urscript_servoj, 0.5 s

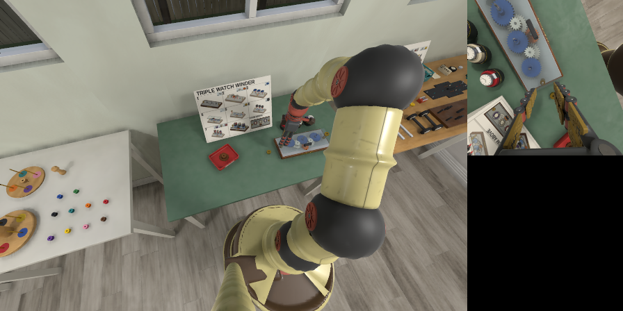R joints 14 8 36 98 0 38 -89, 523 -127 121, 0 -1 -100, -97 26 0, 40. Torso joints 254. Base. Camera 42 184 887, 47 -4 -88, -9 -100 0
servoj([0.2511, 0.1387, 0.6246, 1.7096, -0.0077, 0.6645, -1.5511])
rq_move(177)
set_torso([0.254])
set_base([0.000, 0.000, 0.0000])

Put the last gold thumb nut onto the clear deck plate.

servoj([0.1792, 0.1086, 0.6347, 1.7466, -0.0031, 0.6487, -1.8667])
set_base([0.000, 0.000, 0.0001])
